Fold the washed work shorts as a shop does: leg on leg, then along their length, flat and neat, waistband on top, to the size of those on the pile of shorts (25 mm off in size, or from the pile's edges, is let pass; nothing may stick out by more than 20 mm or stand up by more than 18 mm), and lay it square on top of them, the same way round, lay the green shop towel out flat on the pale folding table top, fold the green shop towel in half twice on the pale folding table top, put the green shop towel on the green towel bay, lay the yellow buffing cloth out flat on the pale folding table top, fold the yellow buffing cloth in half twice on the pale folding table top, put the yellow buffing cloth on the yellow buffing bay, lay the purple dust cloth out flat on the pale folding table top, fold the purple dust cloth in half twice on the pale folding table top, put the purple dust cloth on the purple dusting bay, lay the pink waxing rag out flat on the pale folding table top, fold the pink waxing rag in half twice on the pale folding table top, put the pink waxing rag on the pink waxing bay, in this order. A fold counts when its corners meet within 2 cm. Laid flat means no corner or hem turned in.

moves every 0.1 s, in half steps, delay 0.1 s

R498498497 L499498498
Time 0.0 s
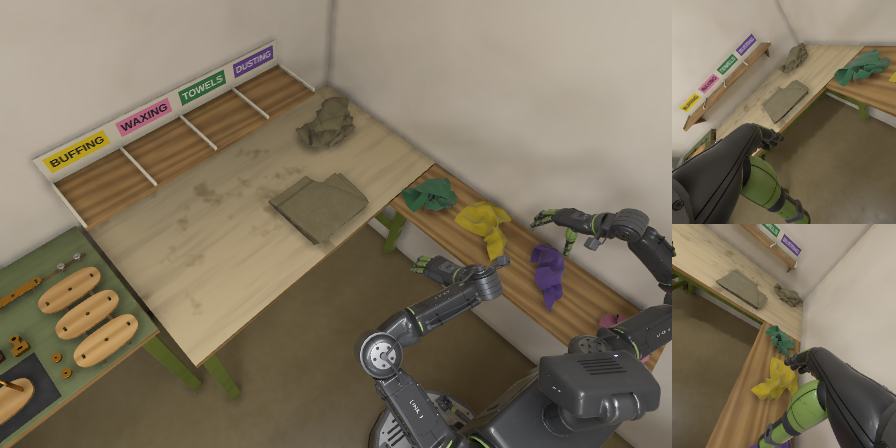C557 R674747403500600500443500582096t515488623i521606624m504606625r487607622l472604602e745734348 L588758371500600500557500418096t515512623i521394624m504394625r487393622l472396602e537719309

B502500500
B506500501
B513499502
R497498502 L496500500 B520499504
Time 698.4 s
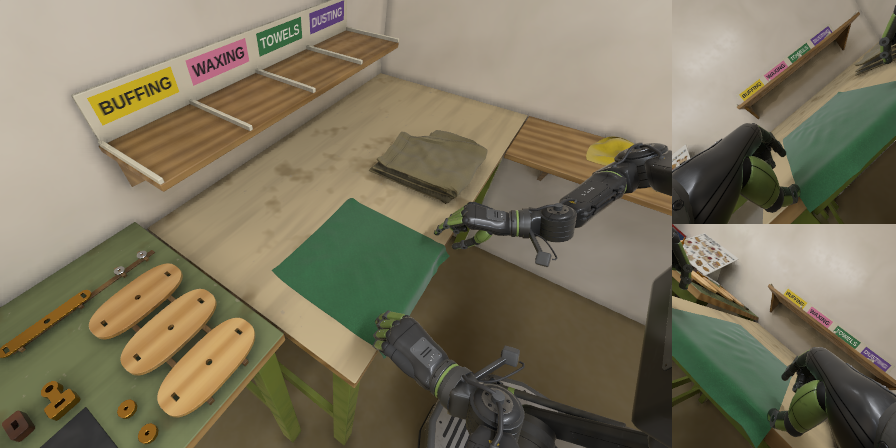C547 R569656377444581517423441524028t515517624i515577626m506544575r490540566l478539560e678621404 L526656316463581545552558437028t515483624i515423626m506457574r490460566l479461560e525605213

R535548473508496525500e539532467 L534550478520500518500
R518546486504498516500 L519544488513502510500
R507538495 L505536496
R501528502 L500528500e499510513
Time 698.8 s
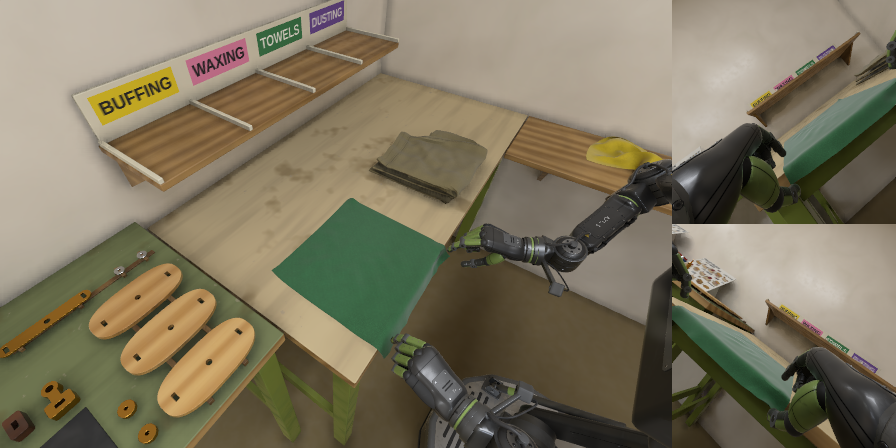C547 R575666372432571519432429520028t515517624i515577626m506544575r490540566l478539560e687628397 L532666312456571555545570445028t515483624i515423626m506457574r490460566l479461560e529615212

R500522504 L501524497
R501512502 L499512498
hold
hold
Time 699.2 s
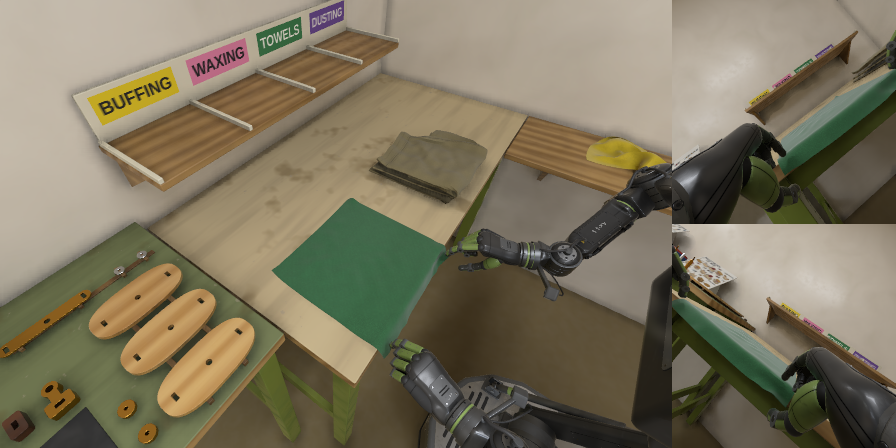C547 R575670372432571519432429520028t515517624i515577626m506544575r490540566l478539560e687629395 L532670311456571555545570445028t515483624i515423626m506457574r490460566l479461560e529617213

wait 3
R501500502 L500500500
R499500503 L498500501
hold
hold
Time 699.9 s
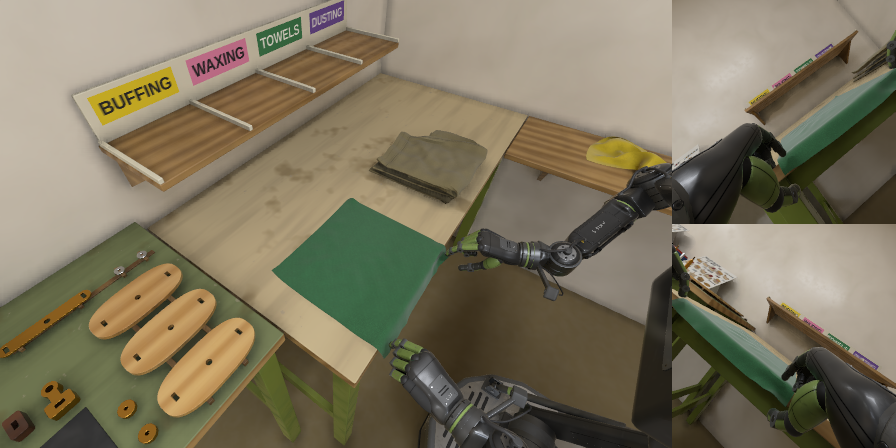C547 R575670373432571519432429520028t515517624i515577626m506544575r490540566l478539560e687629395 L532670312456571555545570445028t515483624i515423626m506457574r490460566l479461560e529617213

hold
R501500502501500502500t500498500i500502500 L499500503501500502500t500502500i500498500
R500502504501500504500 L498502505504498505500
R498504507502500506500 L497504508507498506500t500502500
R496504510503500507500 L495506509507500506500
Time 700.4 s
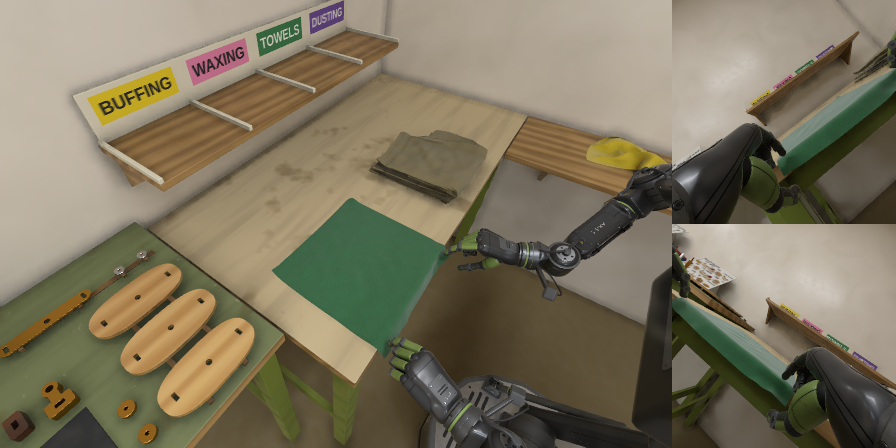C547 R575670373431569520433428519030t515515624i515579626m506544575r490540566l478539560e687630395 L531670312454569556544572446030t515484624i515422626m506457574r490460566l479461560e529618214

R493504509504500509500 L492504512507500506500
R492504507504500509500 L490502513507500506500
R486502508 L486500514
R480498510 L482500516
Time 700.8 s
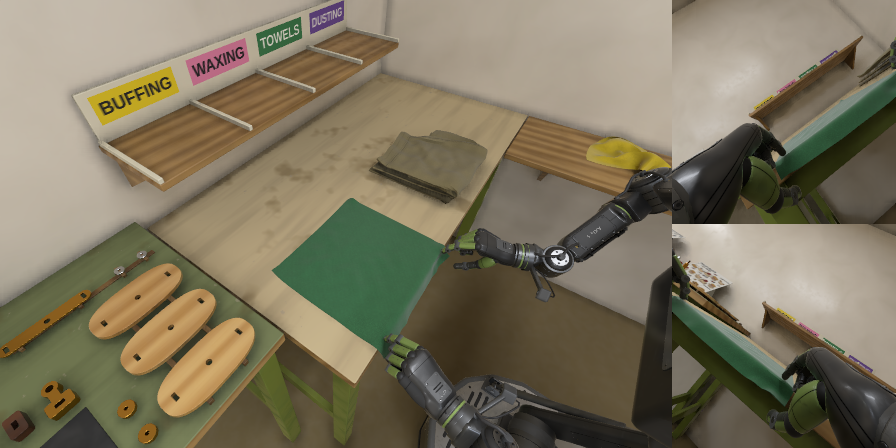C547 R573671375427564521438424517031t515515624i515579626m506544575r490540566l478539560e687631394 L529671315452565559541576450031t515485624i515421625m506457574r490460566l479461560e529621217

R477498511 L481498518
R476500510 L480498519
R476498510 L481496518
R478498509 L484496515
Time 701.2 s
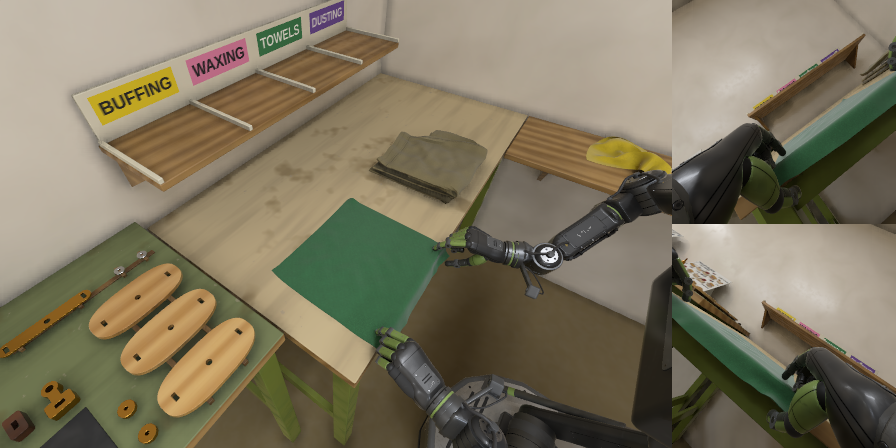C547 R567671378427565521438424517031t515515624i515579626m506544575r490540566l478539560e683633394 L525671320452564559541576450031t515485624i515421625m506457574r490460566l479461560e528621219

R485496506 L491498510
R493498503 L496498506
R499496503 L499496503
R503492501 L500494500
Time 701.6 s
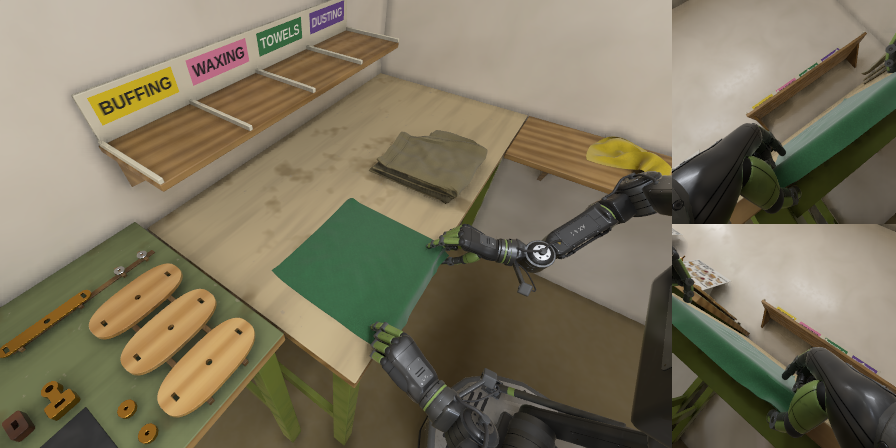C547 R565671379427564521438424517031t515515624i515579626m506544575r490540566l478539560e681634394 L523671321452564559541576450031t515485624i515421625m506457574r490460566l479461560e528621220

R502488499 L502488499
R502486499 L504486499
R500486500e497490508 L502484499e494492502
R499484498 L502484499
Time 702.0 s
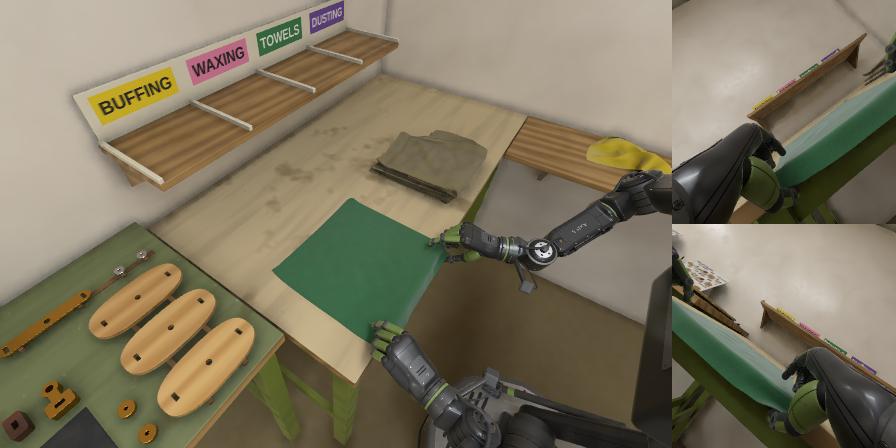C547 R565669379427564521438424517031t515515624i515579626m506544575r490540566l478539560e682633395 L523669321452565559541576450031t515485624i515421625m506457574r490460566l479461560e528620220

R499484498 L502484499
R500486500 L502484499
R500484500 L502484499
R502482499 L502486499
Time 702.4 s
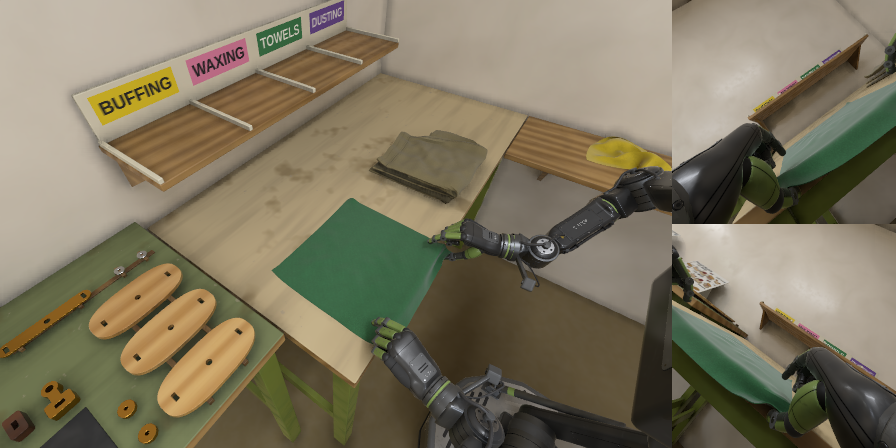C547 R564666379427564521438424517031t515515624i515579626m506544575r490540566l478539560e681631396 L523665321452565559541576450031t515485624i515421625m506457574r490460566l479461560e527618219

R502482499 L502484499
R504484499 L501484497
R503486497 L501486497
R502490499 L500488500
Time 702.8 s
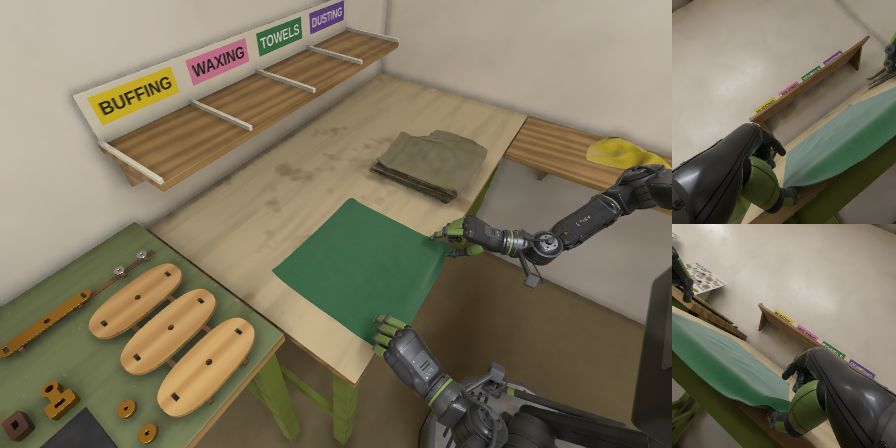C547 R565663379427564521438424517031t515515624i515579626m506544575r490540566l478539560e682630397 L523663321452565559541576450031t515485624i515421625m506457574r490460566l479461560e527617218

R502494499
hold
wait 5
R501498497
hold
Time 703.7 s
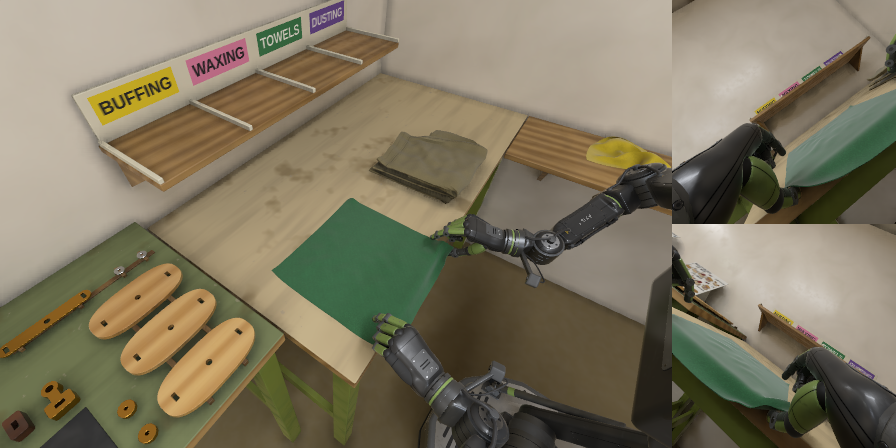C547 R565662378427564521438424517031t515515624i515579626m506544575r490540566l478539560e682630397 L523662321452564559541576450031t515485624i515421625m506457574r490460566l479461560e527617218

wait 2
Rt500505500i500495500 L502498499t500495500i500505500
R501498502
Rt500505500i500494500 L501498497t500495500i500505500
Rt500504500i500494500 Lt500496500i500506500
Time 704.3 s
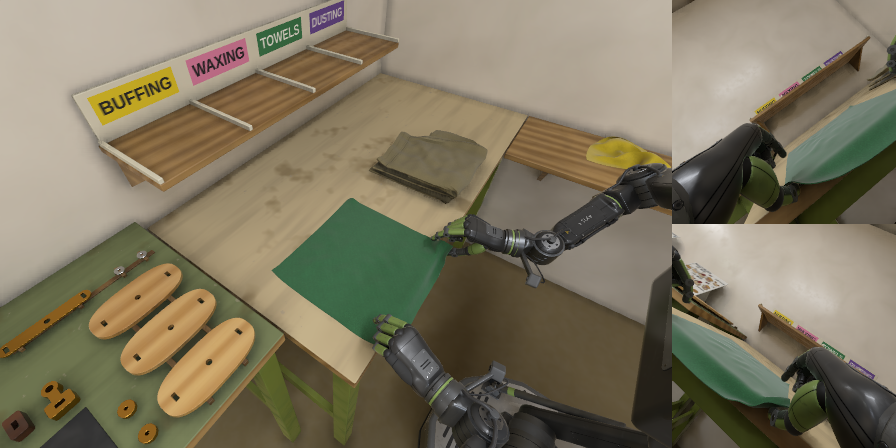C547 R565662378427564521438424517024t515519624i515574626m506544575r490540566l478539560e682630397 L523662321452564559541576450024t515480624i515426626m506457574r490460566l479461560e527617218

R502498499t500504500i500494500 Lt500496500i500506500
Rt500504500i500494500 Lt500496500i500506500
Rt500504500i500494500 Lt500496500i500506500
Rt500504500i500494500 Lt500496500i500506500
